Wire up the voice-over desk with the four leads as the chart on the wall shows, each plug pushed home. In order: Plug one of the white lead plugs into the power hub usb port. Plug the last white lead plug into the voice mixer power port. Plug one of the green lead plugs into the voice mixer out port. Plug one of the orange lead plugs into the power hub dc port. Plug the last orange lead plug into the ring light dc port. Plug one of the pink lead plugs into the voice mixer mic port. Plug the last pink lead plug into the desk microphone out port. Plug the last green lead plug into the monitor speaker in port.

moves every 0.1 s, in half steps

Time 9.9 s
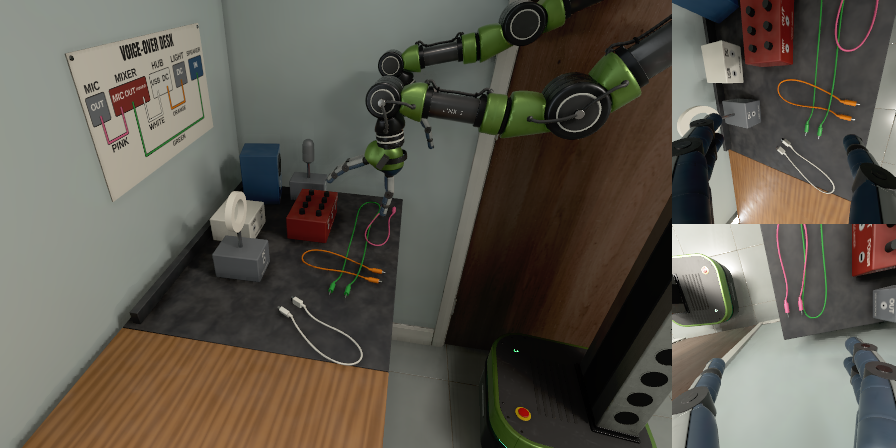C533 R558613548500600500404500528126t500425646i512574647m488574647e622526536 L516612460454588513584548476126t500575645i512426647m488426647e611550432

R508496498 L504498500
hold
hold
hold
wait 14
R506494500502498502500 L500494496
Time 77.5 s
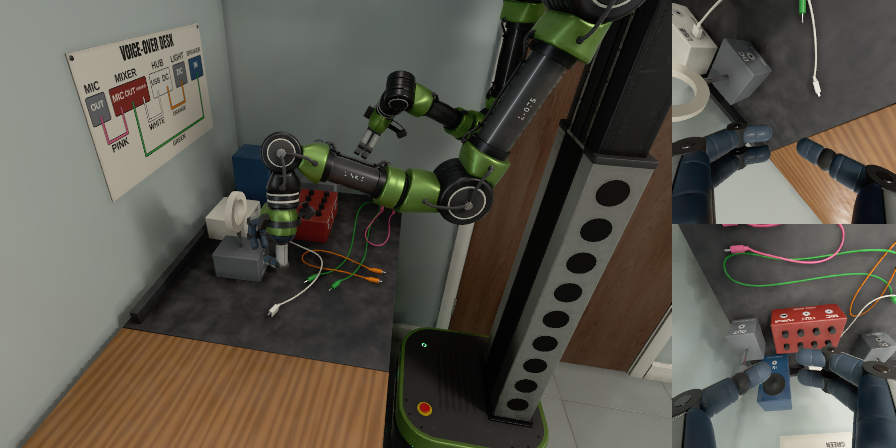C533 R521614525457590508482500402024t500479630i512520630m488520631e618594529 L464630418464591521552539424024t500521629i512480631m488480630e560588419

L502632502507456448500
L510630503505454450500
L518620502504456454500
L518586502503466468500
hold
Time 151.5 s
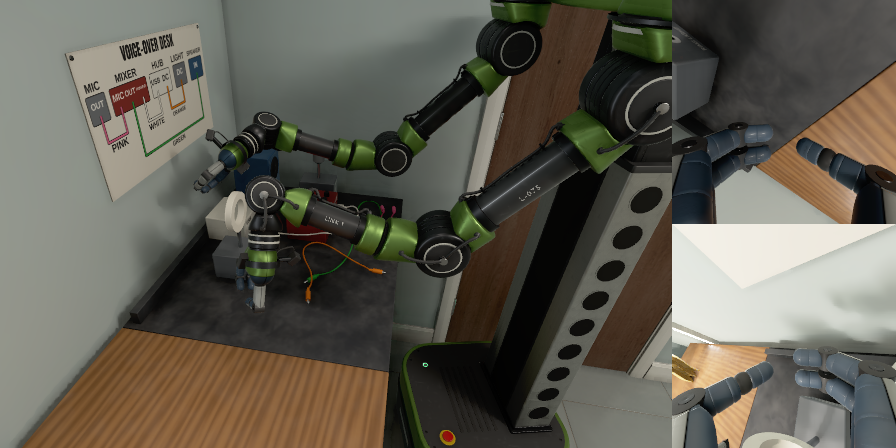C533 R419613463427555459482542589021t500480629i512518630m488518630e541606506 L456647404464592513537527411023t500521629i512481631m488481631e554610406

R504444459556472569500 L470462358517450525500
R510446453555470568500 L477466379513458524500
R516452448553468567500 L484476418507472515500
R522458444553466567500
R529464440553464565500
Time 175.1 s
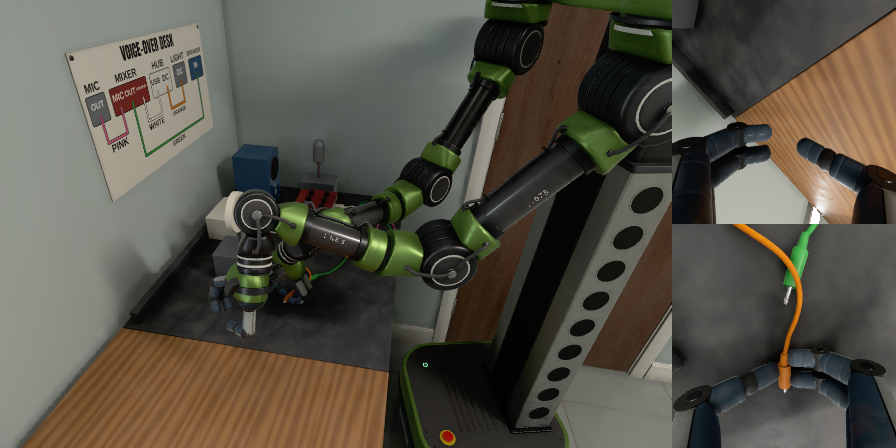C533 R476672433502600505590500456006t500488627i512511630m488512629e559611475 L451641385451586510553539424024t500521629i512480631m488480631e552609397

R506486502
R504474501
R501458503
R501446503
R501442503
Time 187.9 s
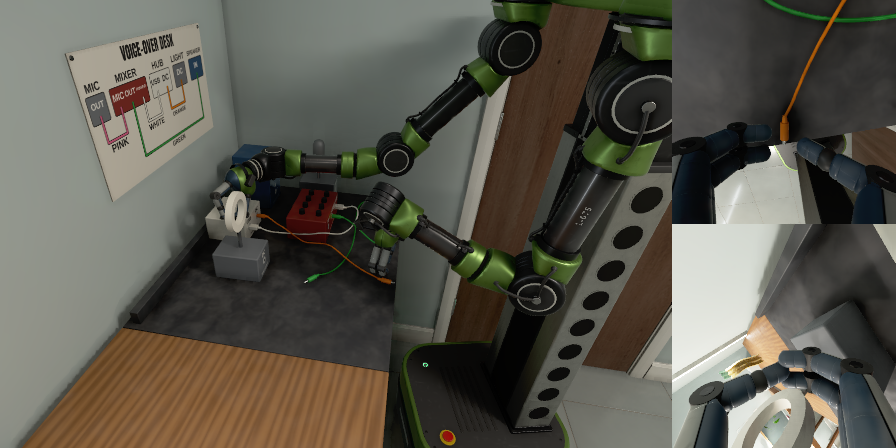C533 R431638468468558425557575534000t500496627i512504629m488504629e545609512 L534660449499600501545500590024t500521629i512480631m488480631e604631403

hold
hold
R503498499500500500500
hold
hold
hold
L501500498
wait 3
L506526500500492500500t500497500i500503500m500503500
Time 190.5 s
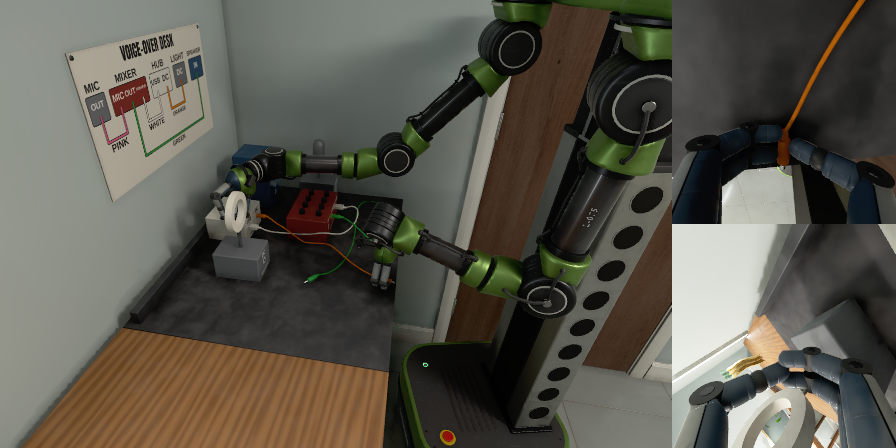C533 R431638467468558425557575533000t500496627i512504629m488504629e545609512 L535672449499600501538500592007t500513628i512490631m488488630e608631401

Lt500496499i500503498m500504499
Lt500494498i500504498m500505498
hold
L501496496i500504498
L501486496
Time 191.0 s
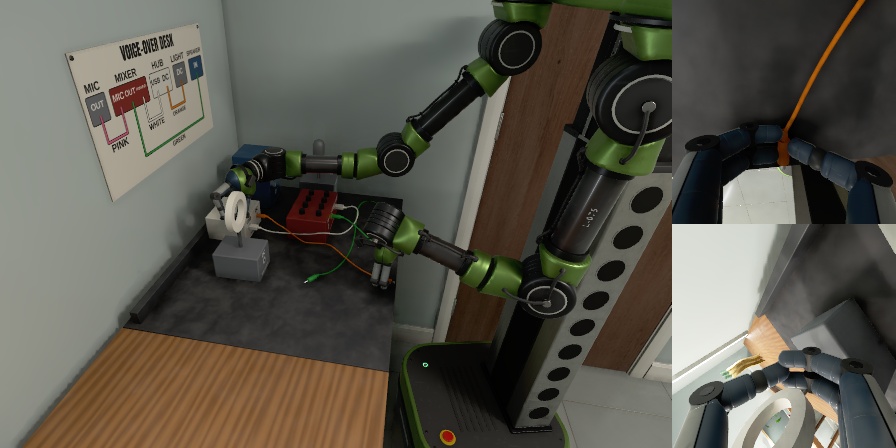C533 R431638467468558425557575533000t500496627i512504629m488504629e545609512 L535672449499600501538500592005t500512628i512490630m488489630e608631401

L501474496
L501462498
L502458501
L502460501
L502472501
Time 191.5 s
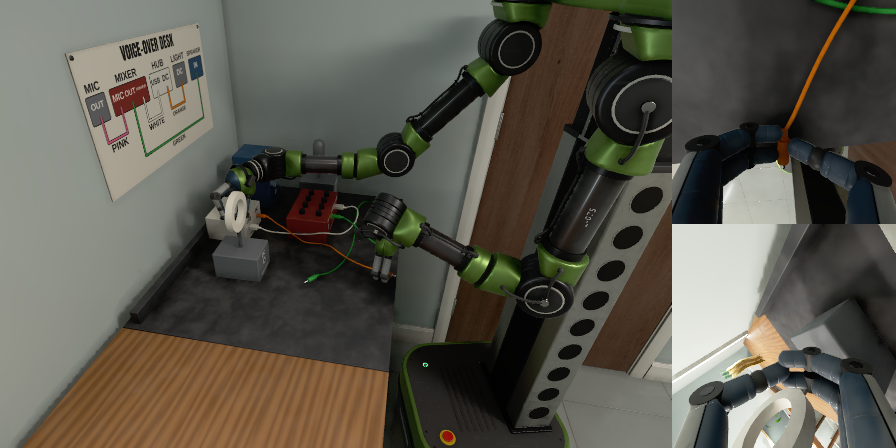C533 R431638467468558425557575533000t500496627i512504629m488504629e545609512 L535666449498600501538500592005t500512628i512490630m488489630e607631402

L503484499500498500500
L503494499
hold
hold
L487496502499512510500
L471492505497524520500
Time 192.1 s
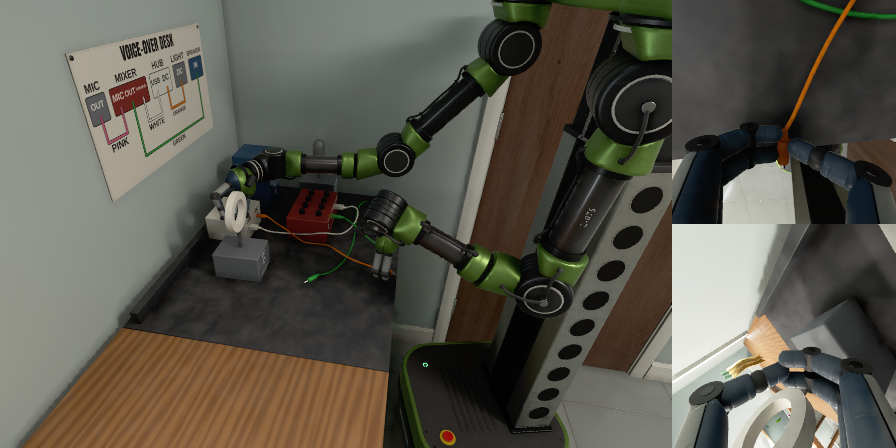C533 R431638467468558425557575533000t500496627i512504629m488504629e545609512 L535665449498600501538500592005t500512628i512490630m488489630e607631402

L451490506493538532500
L437488505491548537500
L424488505487554542500
L419490501485556543500
L416492498483558543500
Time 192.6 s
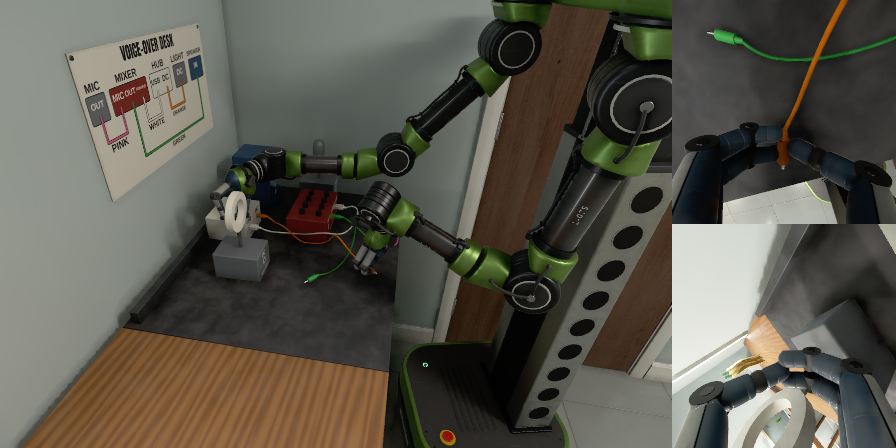C533 R431638467468558425557575533000t500496627i512504629m488504629e545609512 L522663450474597499562517576005t500512628i512490630m488489630e602630404

L415494494482558540500
L416494492478560537500
L415494489477560534500
L417496488474560533500
L417498488471562528500
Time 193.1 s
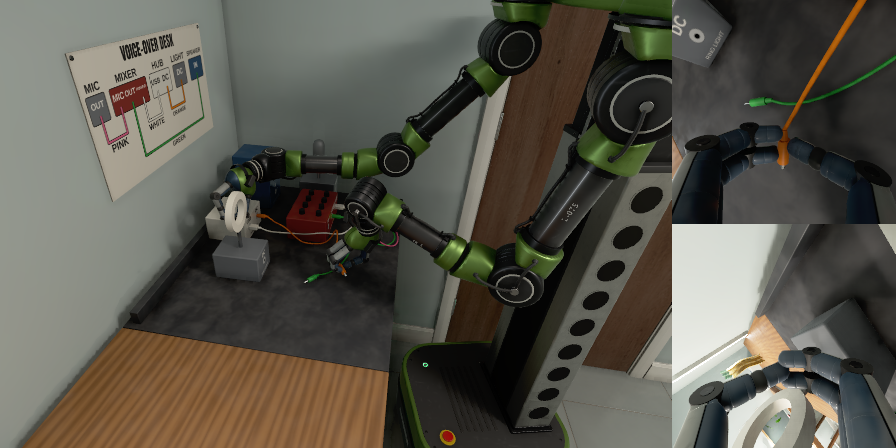C533 R431638467468558425557575533000t500496627i512504629m488504629e545609512 L504662449451587502579543544005t500512628i512490630m488489630e595629407

L419500489470564525500
L423500490469564521500
L427500491468566518500
L432500493468566514500
L439500498467568510500
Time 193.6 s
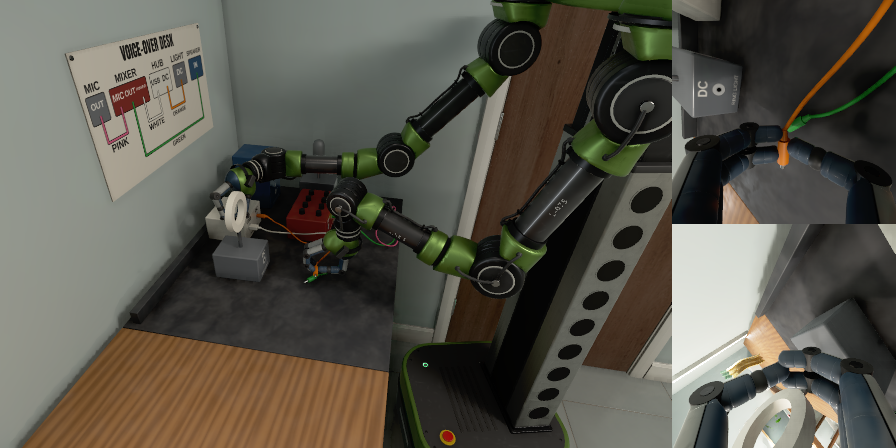C533 R431638467468558425557575533000t500496627i512504629m488504629e545609512 L489662447441580509580560498005t500512628i512490630m488489630e586626411

L444500503466570505500
L451500508466570501500
L453500513466570499500
L460498518468570495500
L465498522468572493500
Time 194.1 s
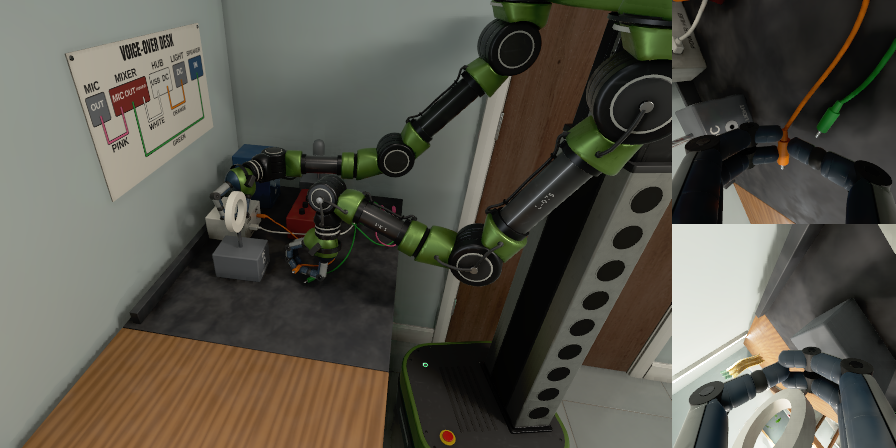C533 R431638467468558425557575533000t500496627i512504629m488504629e545609512 L478662450446582518567555450005t500512628i512490630m488489630e576622415

L471496522470572489500
L475496523469570487500
L479494522468570482500
L483494524469568480500
L488492521467568478500
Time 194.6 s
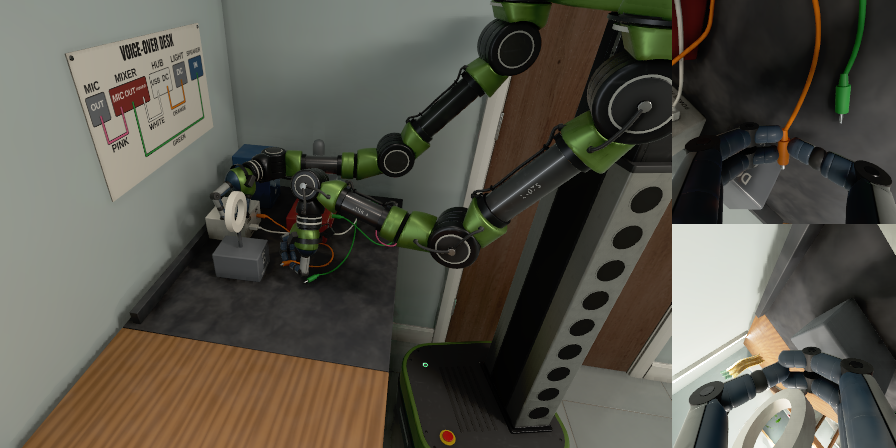C533 R431638467468558425557575533000t500496627i512504629m488504629e545609512 L474662454464591522538536415005t500512628i512490630m488489630e565615421

L491494518468568476500
L494494511467566474500
L497494503466564471500
L498494495464562468500
L498496487464558468500
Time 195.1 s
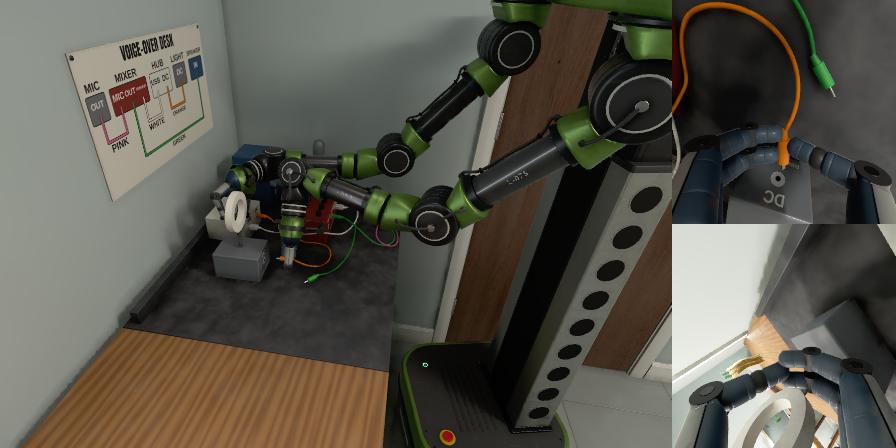C533 R431638467468558425557575533000t500496627i512504629m488504629e545609512 L472662456489599511500511401005t500512628i512490630m488489630e556606428

L492504487473544475500
L486510491
L487510495
L492506497
hold
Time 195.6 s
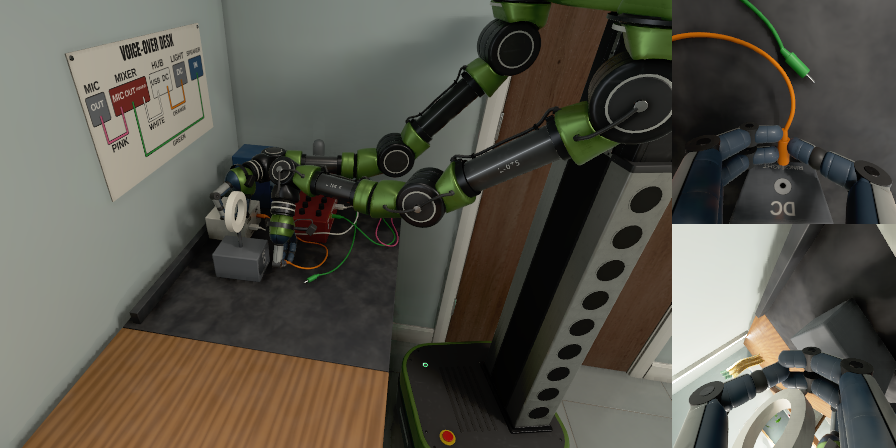C533 R431638468468558425557575533000t500496627i512504629m488504629e545609512 L470663455501600500481500402005t500512628i512490630m488489630e550599432

hold
hold
hold
R499506491 L494494500501502503500
R497512484 L484490498501504503500
R495520477500498500500 L477488500501506504500
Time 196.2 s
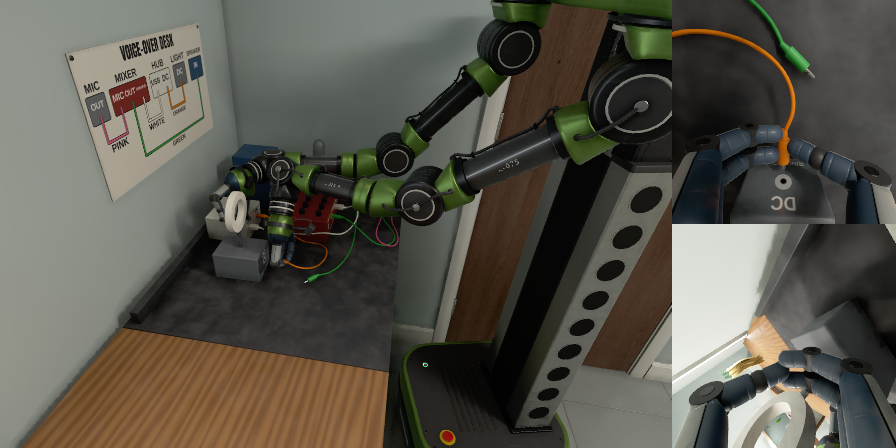C533 R430640466468558425557575533000t500496627i512504629m488504629e544609512 L469663455500600500480500402005t500512628i512490630m488489630e549598432

R494522475 L477490498501506504500
R493522472 L483496500
R494520475 L487500500
R498516480 L492504499
R500508489 L494504498
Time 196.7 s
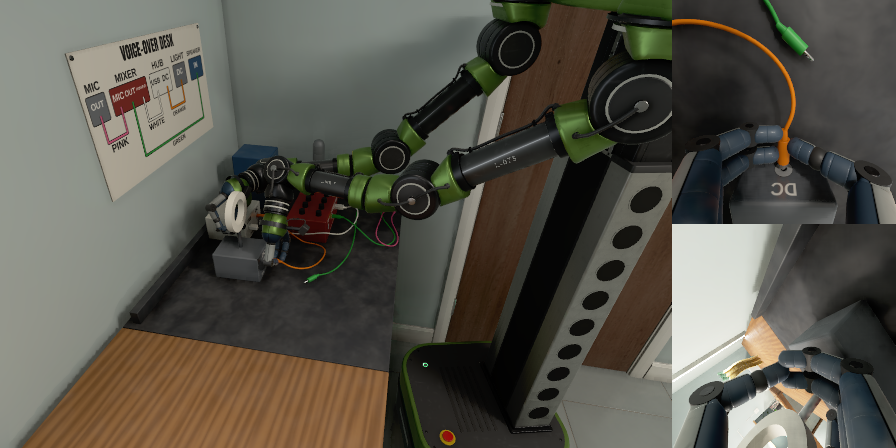C533 R429644462469558425557575534000t500496627i512504629m488504629e541606510 L465663455498600500478500402005t500512628i512490630m488489630e547595433

R500506494 L494500498
R501508496 L494496500
R503508497
Lt500497499i500503499m500503499
Lt500501503i500501502m500501502
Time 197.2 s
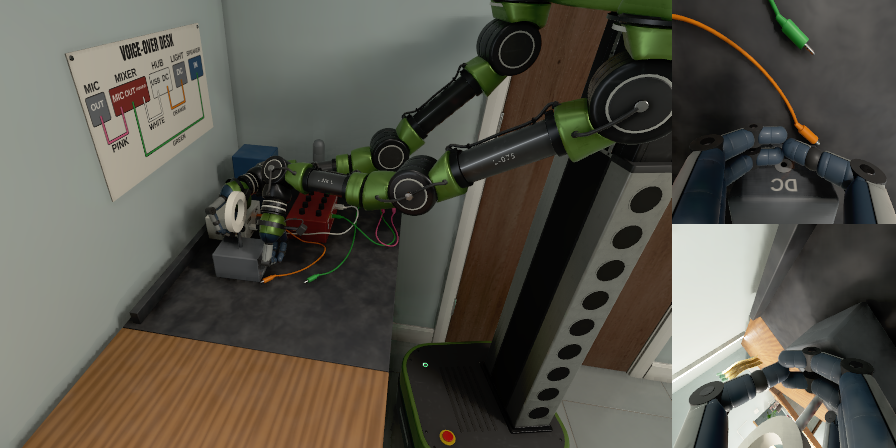C533 R428646462469558425557575534000t500496627i512504629m488504629e540605510 L464663456498600500478500402000t500507626i512494628m488493628e545593434

Lt500499503i500503502m500502502
R503498499 Lt500499503i500501502m500503502
Lt500499500i500501500m500501500
Lt500496498i500503498m500503498
Lt500494496i500505497m500505497
Lm500504498
hold
R503496497 L505496498
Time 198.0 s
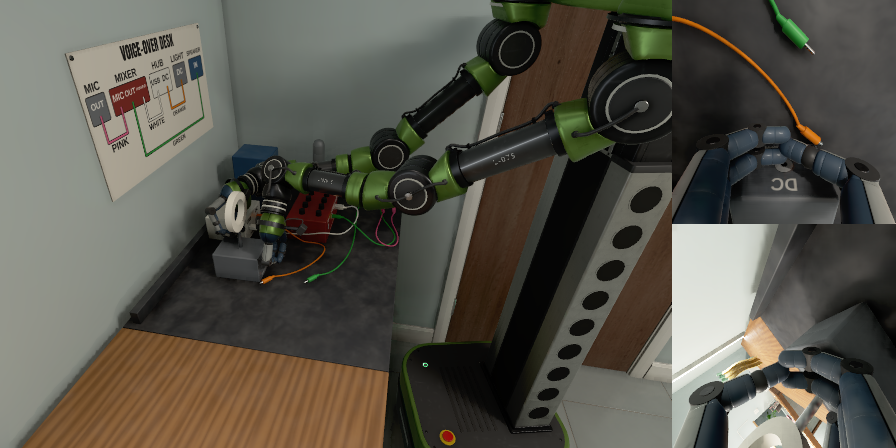C533 R428646462469558425557575534000t500496627i512504629m488504629e540605510 L464663456498600500478500402000t500504628i512497630m488497629e545593434

hold
hold
R505498498 L503498497
hold
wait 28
L514498496
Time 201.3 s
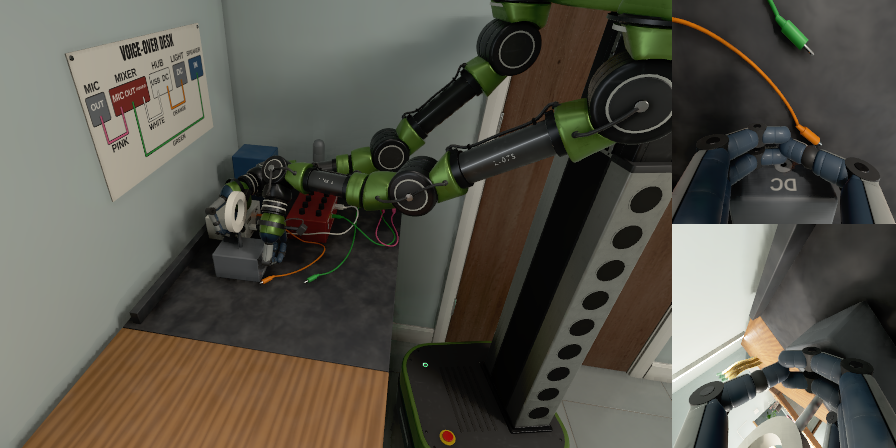C533 R428646461469558425557575534000t500496627i512504629m488504629e540605509 L464663455498600500478500402000t500504628i512497630m488497629e546593434

L524500493t500501500i500498500m500498500
L523508489501498504500t500513501i500487501m500487501
L514514484502496511500t500520502i500479501m500482501
L504522482504494514500t500521501m500478501
L500526483504494514500t500515500i500485500
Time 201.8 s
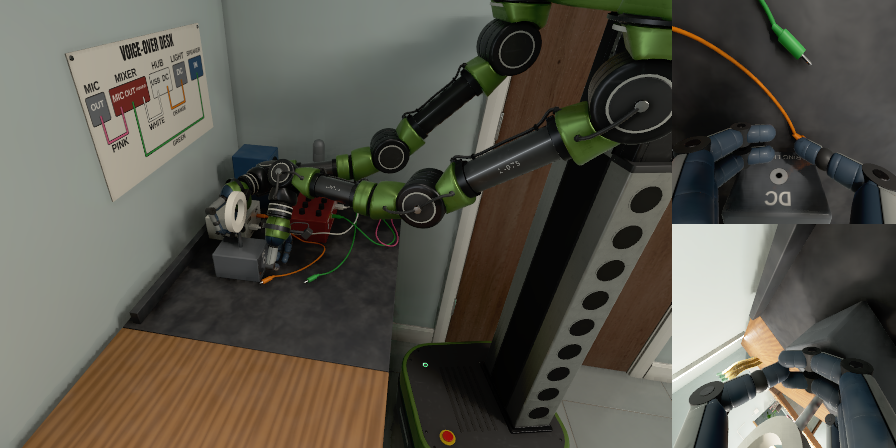C533 R428646461469558425557575534000t500496627i512504629m488504629e540605509 L466665454494600501480500402024t500522630i512480631m488481630e550600431

L500530487
L501532492t500503500
L501534496501498503500m500499500
L501532498
L503522499
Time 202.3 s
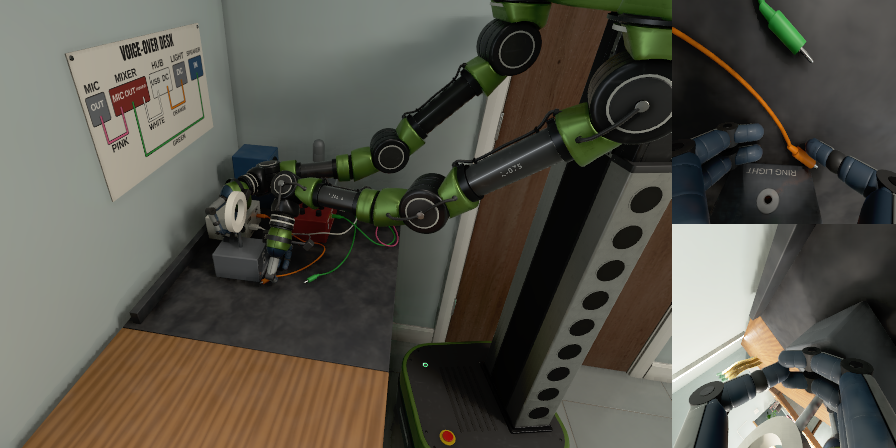C533 R428646461469558425557575534000t500496627i512504629m488504629e540605509 L466671452490600502482500402040t500529629i512472630m488472631e551601430

L503512499
hold
Lt500497501i500504501m500504500
L503506497500500500500t500496501m500505500
Li500505501m500505500
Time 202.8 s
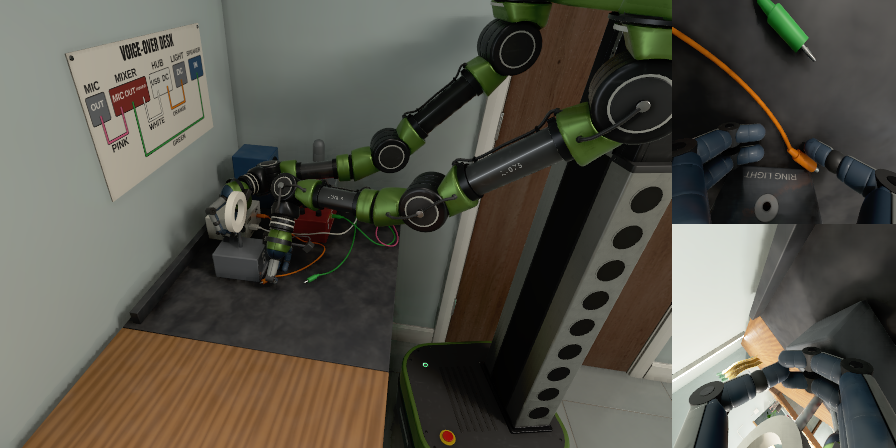C533 R429646461469558425557575534000t500496627i512504629m488504629e540605509 L466672452490599502482500402035t500527629i512475630m488475631e551601430

L505506498t500496500i500505500m500505500
Lt500496500i500505500m500505500
Lt500496500i500505500m500505500
Lt500496501i500505501m500505500
Lt500496501i500504501m500505500
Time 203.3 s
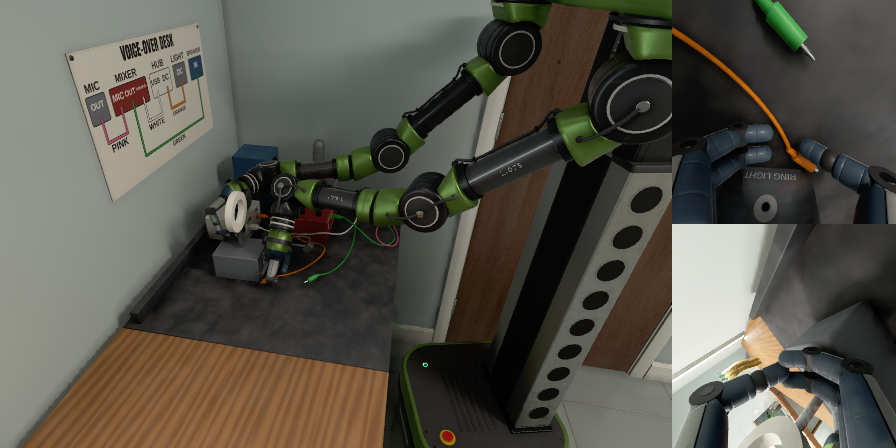C533 R428646461469558425557575534000t500496627i512504629m488504629e540605509 L465672452490599502482500402023t500522629i512482630m488482631e551601430

Lt500496501i500504501m500505500
L506504500t500496501i500505500m500505500
L510498501500504500500t500496501i500505500m500505500
L519492507500510500500t500496501i500505500m500505500
L533490514500518500500t500496501i500505500m500505500
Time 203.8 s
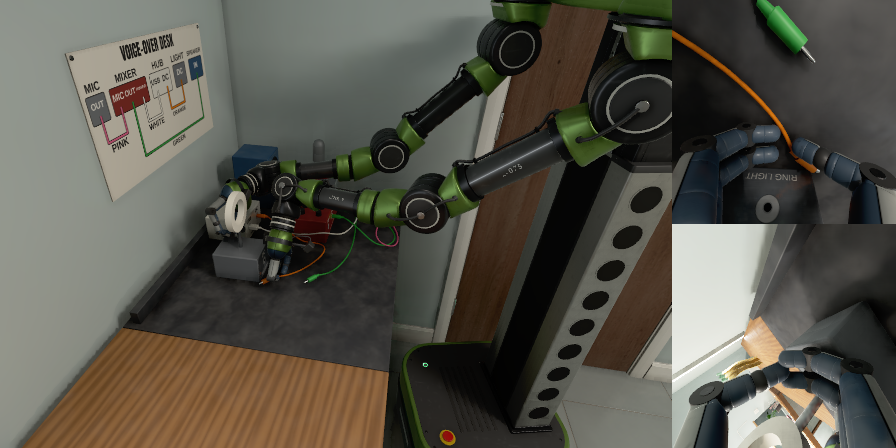C533 R428646461469558425557575534000t500496627i512504629m488504629e540605509 L466672452490599502481500402010t500516629i512488630m488489631e552602430

L545490518500526500500t500495500i500505500m500505500
L554492515500532500500t500495500i500505500m500505500
L558496510500538500500t500495500i500505500m500505500
L561498500500540500500t500495500i500505500m500505500
L558500493500538500500t500503500i500494500m500494500
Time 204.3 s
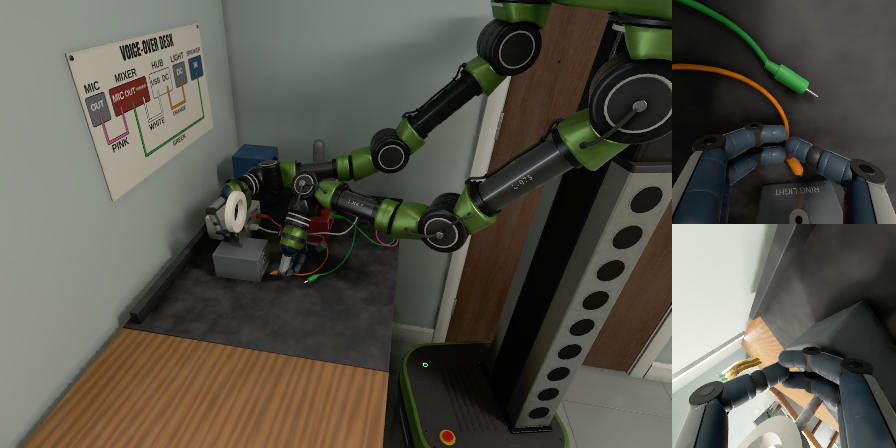C533 R428646461469558425557575534000t500496627i512504629m488504629e540605509 L476671455490599504461500408000t500509630i512495631m488496631e564612427

L544498490500528500500t500514499i500482499m500483499
Lt500519498i500477498m500480499
Lt500512500i500487500m500487500
Lt500504500i500496500
hold
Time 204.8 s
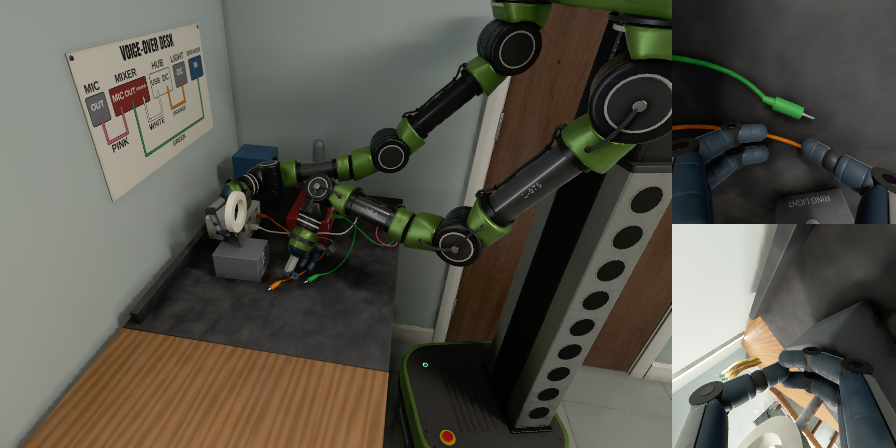C533 R428646461469558425557575534000t500496627i512504629m488504629e540605509 L481671454491599505450500414031t500525629i512476630m488478630e570617424

L503496499
L501484498500492500500t500499500
L499470496501482498500t500500501
L494466492499464496500t500498500i500501500m500502500
L489468488498450493500t500497500i500503500
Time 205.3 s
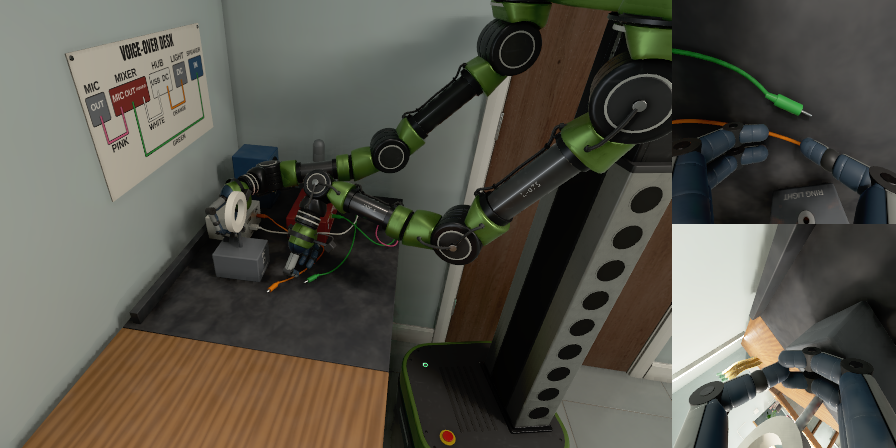C533 R428646461469558425557575534000t500496627i512504629m488504629e540605509 L481668454491600505456500410029t500524630i512477630m488478630e569616424

L486474485497440490500t500498499i500501500m500501500
L484478484498440489500t500496498i500503499m500503499
L490482486497454490500t500499500i500500501m500501500
Lt500497499i500502499m500502499
L499494496t500501501i500501501m500500501
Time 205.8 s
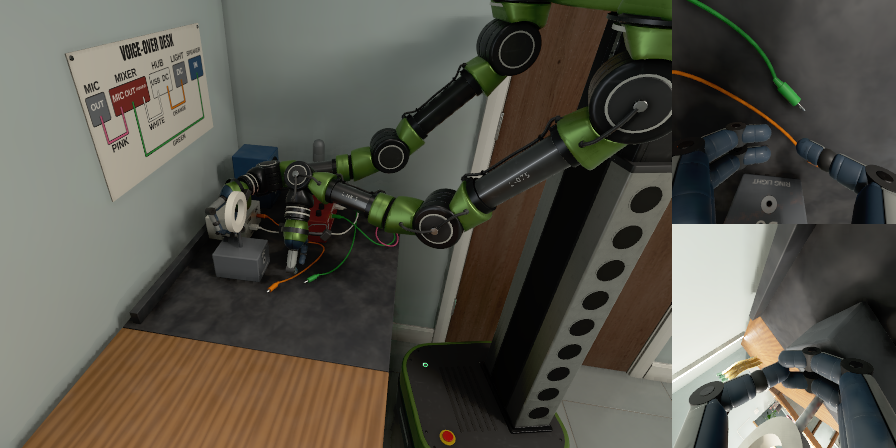C533 R428646461469558425557575534000t500496627i512504629m488504629e540605509 L478664451496600501489500401023t500520629i512479630m488480630e559609428

hold
hold
hold
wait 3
L500498500
hold
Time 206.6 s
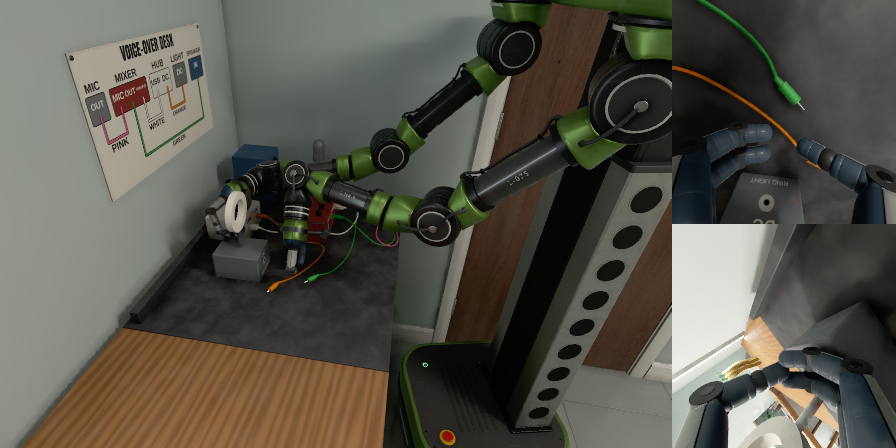C533 R428646461469558425557575534000t500496627i512504629m488504629e540605509 L478664451497600500490500400024t500521629i512480631m488480631e558608428

hold
hold
hold
L496504492501486504500i500499500
L488508487499472508500t500501500m500499500
L481510483500460513500
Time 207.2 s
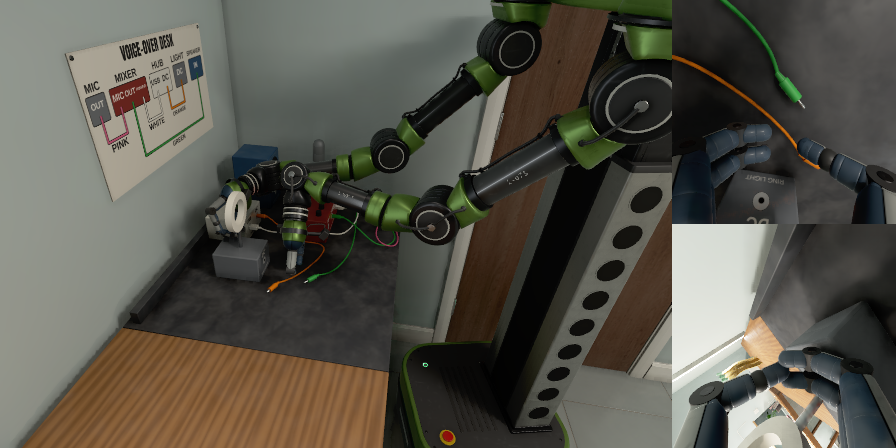C533 R428646461469558425557575534000t500496627i512504629m488504629e540605509 L476665450494600500498500400025t500521629i512480631m488480631e557607428

L479512482499456515500i500499500
L479514480497456514500
L483516483498462512500
L488520487499472508500
L494526492
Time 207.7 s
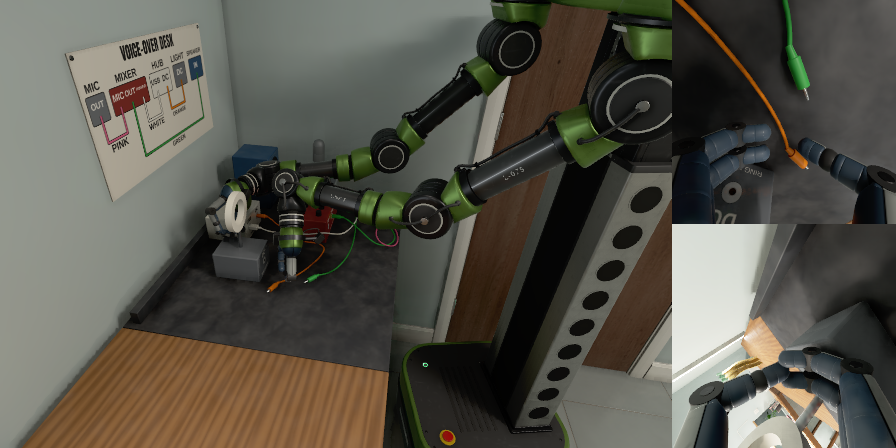C533 R428646461469558425557575534000t500496627i512504629m488504629e540605509 L472668447487599497523500403026t500522629i512479631m488479631e553604429

L499528496
L501528496
L503522497
hold
hold
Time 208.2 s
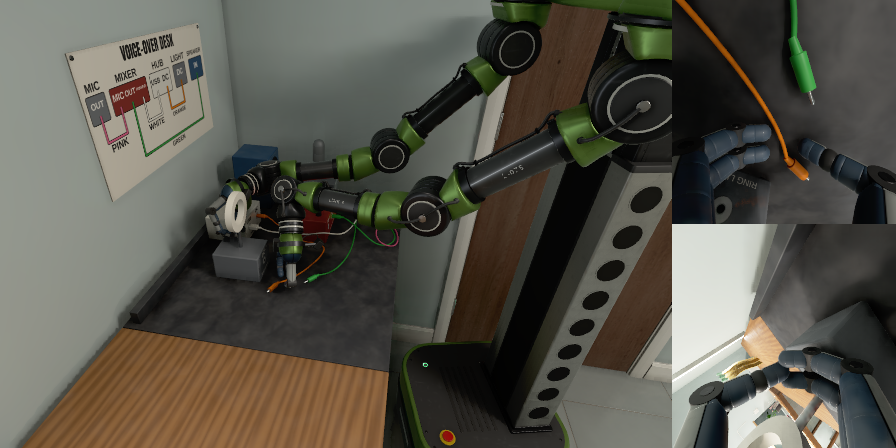C533 R429646461469558425557575534000t500496627i512504629m488504629e540605509 L472672447486599497525500403025t500522629i512479630m488479631e552602429

Lt500496501i500504501m500505500
hold
Lt500496501i500504501m500506500
Lt500496500i500505500m500506499
Lt500496500i500505500m500506499
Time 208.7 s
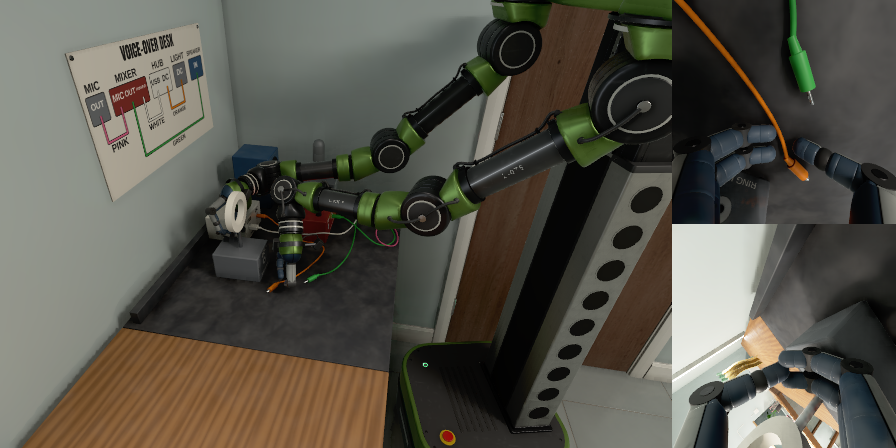C533 R428646461469558425557575534000t500496627i512504629m488504629e540605509 L472672447487599496525500403014t500516629i512485630m488486631e552602429

Lt500496501m500505500
Lt500496501i500504501m500505500
Lt500496501i500504501m500505500
Lt500496501i500504501m500505500
Lt500496501i500504501m500505500
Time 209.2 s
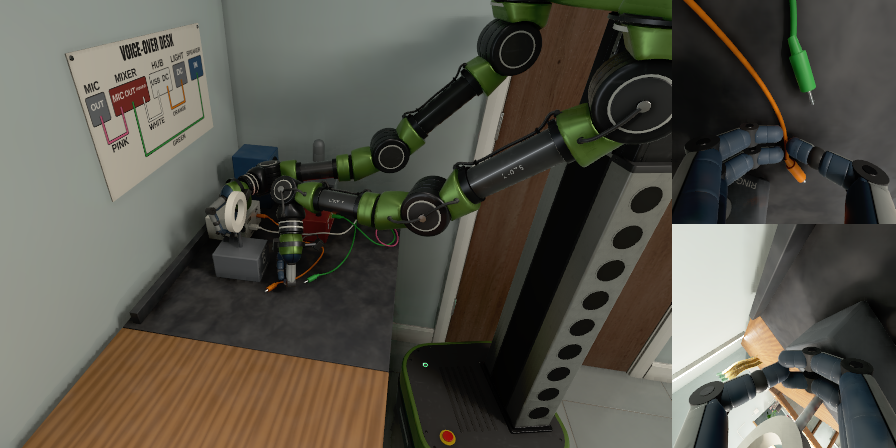C533 R428646461469558425557575534000t500496627i512504629m488504629e540605509 L472672447486599497525500403001t500510629i512491630m488493631e552602429

L505502498t500496501i500504501m500505500
L508496494500502500500t500496501i500505501m500505500
L514494490499504502500t500495500i500505500m500505499
L521492484t500500499i500506500
L527492478498502506500t500498499i500502499m500502499
